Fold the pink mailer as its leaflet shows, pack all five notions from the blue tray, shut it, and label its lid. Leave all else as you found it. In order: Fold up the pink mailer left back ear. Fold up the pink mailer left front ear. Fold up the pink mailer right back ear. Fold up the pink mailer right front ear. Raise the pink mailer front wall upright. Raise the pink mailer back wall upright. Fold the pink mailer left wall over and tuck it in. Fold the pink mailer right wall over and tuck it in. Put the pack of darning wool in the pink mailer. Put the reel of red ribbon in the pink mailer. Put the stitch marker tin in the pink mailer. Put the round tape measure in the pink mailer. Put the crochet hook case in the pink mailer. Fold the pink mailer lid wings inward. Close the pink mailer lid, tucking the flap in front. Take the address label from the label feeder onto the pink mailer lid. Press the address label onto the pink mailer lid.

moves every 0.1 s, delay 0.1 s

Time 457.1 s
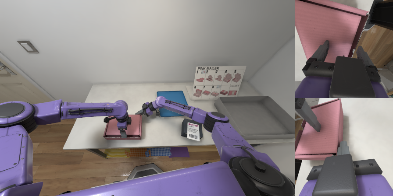C551 R476670348417554484487509599000e581612304 L463661315499599488502488401091e395569287 E491550

R519487505 L496482505500500498500e492494494
R536475508500501501500 L489464512502500495500e482486485
R548465505498505503500 L476458526506500490500e468490473
R546466495495510506530 L463466537509499485460e460500464
R537470484492514509500 L453477546511499482460e457510458
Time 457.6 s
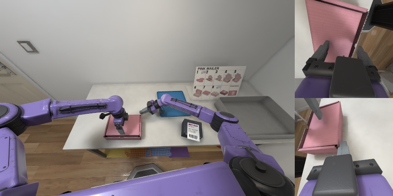C551 R487663350416553486490510599000e588609302 L458652319505599491502491400088e391566283 E491550

R528475478490517511500 L449482549512499481460e462514459
R524480473489518513500 L461489537509500486460
R523483472488519513500 L478493521506500493464
R525485471488519514500
R525485471488519514500
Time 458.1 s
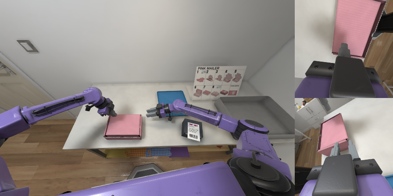C551 R499653341408539501511523597030e608605289 L444646334525597503502502400000e378570270 E491550

R525485472488519513500
R523484473488519513500
R523483474488520513500
R523483473489520513500
R524485473489519513500e519485456
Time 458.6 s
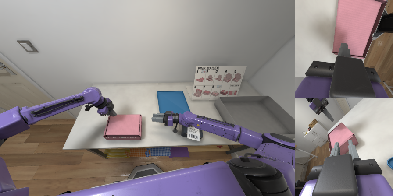C551 R508647330405524521530542586030e620601272 L444646334525597503502503400000e378570270 E491550

R524487473489518513500e516481462
R522492476490517512500e513477474
R520496479490517512500e510476485
R520499482490517511500e508474495
R522501482490519512500e506475500
